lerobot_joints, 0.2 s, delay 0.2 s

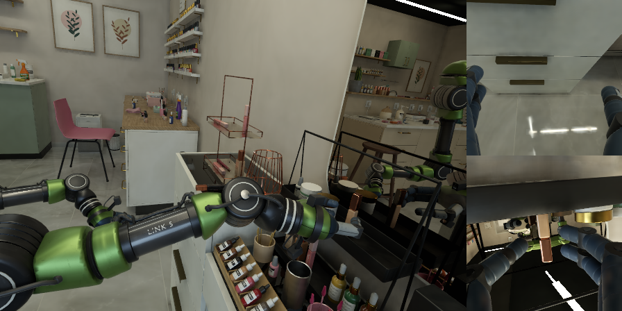R joints 0 37 69 -47 -36 -51, 910 -237 977, 95 25 -19, -25 97 2, 36, tips 0 -27 145, 12 26 147, -12 26 146. L joints 19 -17 105 58 -73 37, 502 226 674, 76 -5 -65, -8 -100 -2, 126, tips 0 75 145, 12 -74 147, -12 -74 147. Torso joints 495. Camera 503 -580 1231, 38 88 -30, 93 -36 11
{"right_j1.pos": 0.3, "right_j2.pos": 37.4, "right_j3.pos": 68.8, "right_j4.pos": -46.9, "right_j5.pos": -35.8, "right_j6.pos": -50.7, "right_grip.pos": 28, "right_thumb_x.pos": 0.0, "right_thumb_y.pos": -26.9, "right_thumb_z.pos": 145.2, "right_index_x.pos": 11.5, "right_index_y.pos": 25.7, "right_index_z.pos": 146.5, "right_middle_x.pos": -11.5, "right_middle_y.pos": 25.8, "right_middle_z.pos": 146.0, "left_j1.pos": 18.6, "left_j2.pos": -16.5, "left_j3.pos": 105.3, "left_j4.pos": 58.2, "left_j5.pos": -72.7, "left_j6.pos": 36.8, "left_grip.pos": 100, "left_thumb_x.pos": 0.0, "left_thumb_y.pos": 75.2, "left_thumb_z.pos": 145.4, "left_index_x.pos": 11.5, "left_index_y.pos": -74.1, "left_index_z.pos": 146.5, "left_middle_x.pos": -11.5, "left_middle_y.pos": -74.1, "left_middle_z.pos": 146.5, "t1.pos": 495.4}

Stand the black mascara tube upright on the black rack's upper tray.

{"right_j1.pos": -4.6, "right_j2.pos": 31.7, "right_j3.pos": 82.1, "right_j4.pos": -40.6, "right_j5.pos": -52.5, "right_j6.pos": -35.9, "right_grip.pos": 28, "right_thumb_x.pos": 0.0, "right_thumb_y.pos": -27.0, "right_thumb_z.pos": 145.2, "right_index_x.pos": 11.5, "right_index_y.pos": 25.8, "right_index_z.pos": 146.4, "right_middle_x.pos": -11.5, "right_middle_y.pos": 26.0, "right_middle_z.pos": 145.9, "left_j1.pos": 18.7, "left_j2.pos": -16.5, "left_j3.pos": 105.3, "left_j4.pos": 58.2, "left_j5.pos": -72.7, "left_j6.pos": 36.8, "left_grip.pos": 100, "left_thumb_x.pos": 0.0, "left_thumb_y.pos": 75.2, "left_thumb_z.pos": 145.4, "left_index_x.pos": 11.5, "left_index_y.pos": -74.1, "left_index_z.pos": 146.5, "left_middle_x.pos": -11.5, "left_middle_y.pos": -74.1, "left_middle_z.pos": 146.5, "t1.pos": 495.5}
